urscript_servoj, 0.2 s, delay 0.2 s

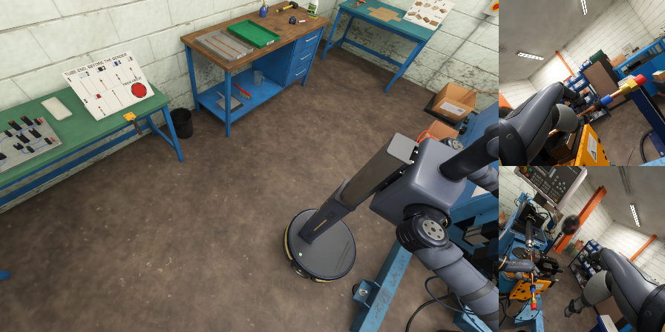R joints 92 25 -25 47 88 -80 -37, 710 -204 545, 33 47 -82, 47 67 58, 96, tips 15 -12 123, 21 106 124, 4 106 125, -13 107 122, -28 104 102. L joints 75 19 -79 79 -4 -53 83, 766 19 283, 71 -9 -70, -70 5 -71, 4, tips 15 -37 124, 23 -56 125, 7 -56 125, -10 -40 59, -20 -38 54. Torso joints 718. Base. Camera -287 -751 1050, -29 48 -83, 78 62 8
servoj([1.5983, 0.4425, -0.4371, 0.8236, 1.5272, -1.3883, -0.6538]) # right
rq_move(0) # right
set_thumb([0.015, -0.012, 0.123]) # right
set_index([0.021, 0.106, 0.124]) # right
set_middle([0.004, 0.106, 0.125]) # right
set_ring([-0.013, 0.107, 0.122]) # right
set_little([-0.028, 0.104, 0.102]) # right
servoj([1.3043, 0.3266, -1.3875, 1.3786, -0.0680, -0.9324, 1.4429]) # left
rq_move(244) # left
set_thumb([0.015, -0.037, 0.124]) # left
set_index([0.023, -0.056, 0.125]) # left
set_middle([0.007, -0.056, 0.125]) # left
set_ring([-0.010, -0.040, 0.059]) # left
set_little([-0.020, -0.038, 0.054]) # left
set_torso([0.718])
set_base([0.000, 0.000, 0.0000])

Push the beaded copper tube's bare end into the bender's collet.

servoj([1.5930, 0.4446, -0.4360, 0.8302, 1.5279, -1.3871, -0.6528]) # right
servoj([1.2830, 0.3682, -1.3729, 1.4153, -0.0786, -0.9445, 1.4396]) # left
rq_move(255) # left
set_thumb([0.017, -0.053, 0.118]) # left
set_index([0.022, -0.048, 0.122]) # left
set_middle([0.006, -0.048, 0.121]) # left
set_torso([0.719])
set_base([0.000, 0.000, -0.0005])
